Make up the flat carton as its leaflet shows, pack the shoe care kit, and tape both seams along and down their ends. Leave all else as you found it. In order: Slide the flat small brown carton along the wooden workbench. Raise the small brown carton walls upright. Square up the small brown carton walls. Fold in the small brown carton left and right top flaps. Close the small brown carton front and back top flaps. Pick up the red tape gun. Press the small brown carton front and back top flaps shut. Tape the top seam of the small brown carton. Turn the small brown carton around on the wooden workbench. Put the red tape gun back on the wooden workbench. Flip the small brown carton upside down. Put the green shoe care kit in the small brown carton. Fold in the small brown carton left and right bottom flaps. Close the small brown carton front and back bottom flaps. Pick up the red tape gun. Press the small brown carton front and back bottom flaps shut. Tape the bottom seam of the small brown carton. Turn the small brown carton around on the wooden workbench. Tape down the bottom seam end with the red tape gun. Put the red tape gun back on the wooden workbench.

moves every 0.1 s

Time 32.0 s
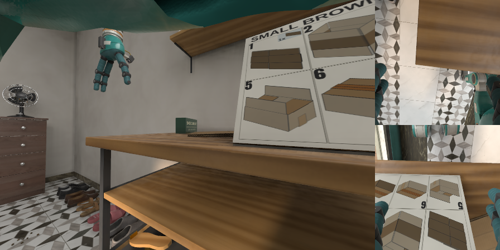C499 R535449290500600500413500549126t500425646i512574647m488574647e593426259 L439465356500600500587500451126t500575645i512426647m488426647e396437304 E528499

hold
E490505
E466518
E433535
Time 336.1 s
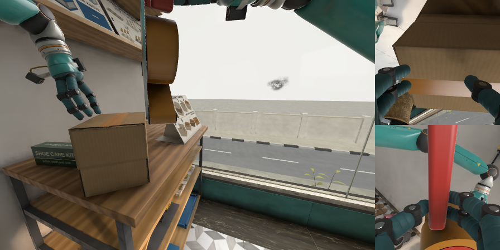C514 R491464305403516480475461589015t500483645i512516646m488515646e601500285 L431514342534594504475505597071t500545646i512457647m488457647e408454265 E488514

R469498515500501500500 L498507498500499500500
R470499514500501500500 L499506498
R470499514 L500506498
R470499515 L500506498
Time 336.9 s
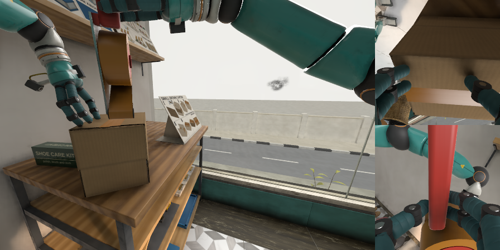C514 R465464319403516481476462589015t500483645i512516646m488515646e576495296 L431518342534594505474504596071t500544645i512456646m488457647e406456264 E488514

R471501517500501500500
R476502520499501500500
R481503523499501500500 L500509500i500501501
R483505525499501500500
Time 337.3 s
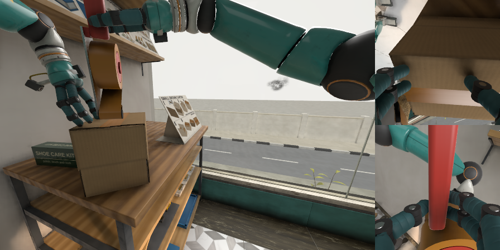C514 R455466328403516481476465590015t500483645i512516646m488515646e564492298 L431518342534594505474504596071t500544645i512456646m488457647e406456265 E488514

R484506523499500500500
R490508515499500500500
R496510507 Lt500501500i500502502
R500510502e504503500
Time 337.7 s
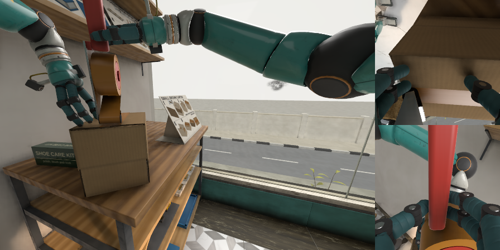C514 R451470333403516480476466591015t500483645i512516646m488515646e557492298 L431518342534594505474505596071t500544645i512456646m488457647e406456265 E488514

R501508500501501500500
R502507496
R502507493502500500500
R502507495
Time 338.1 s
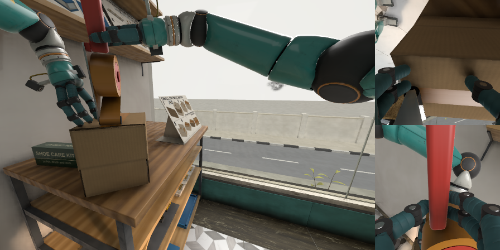C514 R452471331403515481477464590015t500483644i512516646m488515646e560493298 L431518342534594504474505596071t500545645i512457646m488457647e406457265 E488514

hold
hold
hold
R501505494502500500500
R504505486505500501500 Lt500499501
